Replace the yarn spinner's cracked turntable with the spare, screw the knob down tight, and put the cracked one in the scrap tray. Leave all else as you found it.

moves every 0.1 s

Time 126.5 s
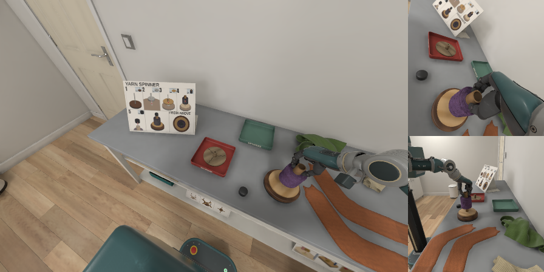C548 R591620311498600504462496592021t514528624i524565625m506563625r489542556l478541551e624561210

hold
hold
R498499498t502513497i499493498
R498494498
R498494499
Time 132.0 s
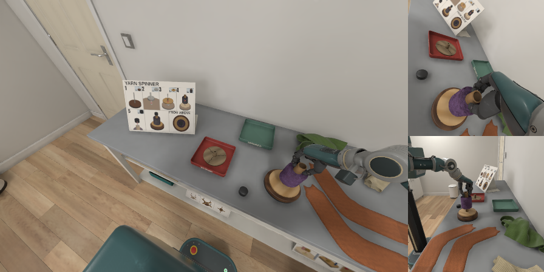C548 R591618311499600502462498592021t515528624i524565625m506564625r489542556l478541551e624560211

R498494499
hold
hold
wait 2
R498501499
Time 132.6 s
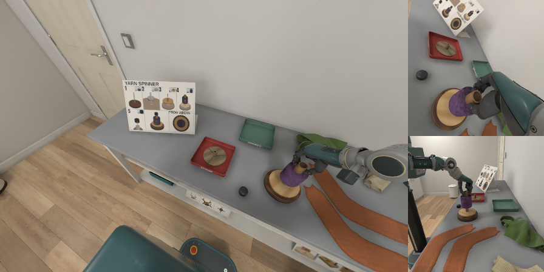C548 R591617311499600502462498592021t515528624i524565625m506564625r489542556l478541551e624559210

R497502498
R497504498
R498505499
R499504499
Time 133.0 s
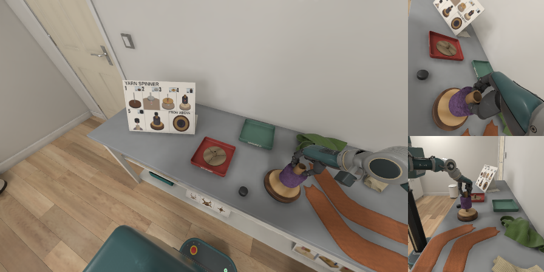C548 R591618311499600502462498592021t515528624i524565625m506563625r489542556l478541551e624560210

R499502499
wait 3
R499504499
R499506500
hold
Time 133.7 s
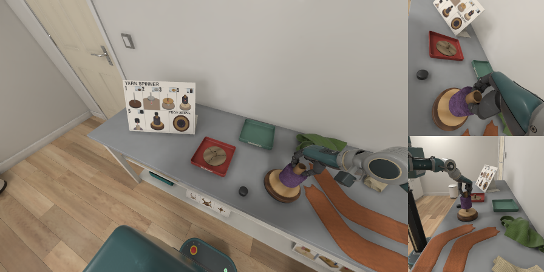C548 R591619311499600503462497592021t515528624i524565625m506563625r489542556l478541551e624560211

hold
hold
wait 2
R499499498
R499494498
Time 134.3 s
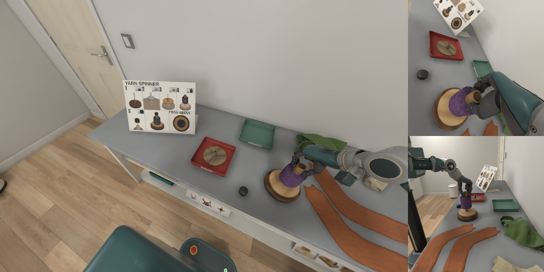C548 R591618311499600502462498592021t515528624i524565625m506563625r489542556l478541551e624560211

R499494499
hold
hold
hold
hold
